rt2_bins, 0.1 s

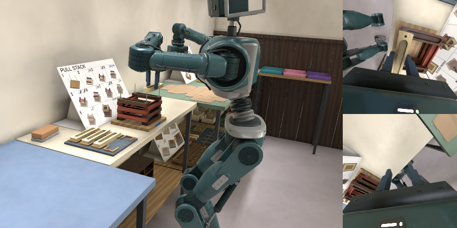R 292 -333 232, 1 -1 -100, -79 -62 0, 45. L 358 24 194, 0 0 -100, 96 -27 0, 30. Base. Camera 108 1356 493, 11 -95 -30, -99 -13 6

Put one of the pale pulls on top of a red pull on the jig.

0 128 128 128 128 128 128 151 128 128 122 128 128 128 209 128 128 128
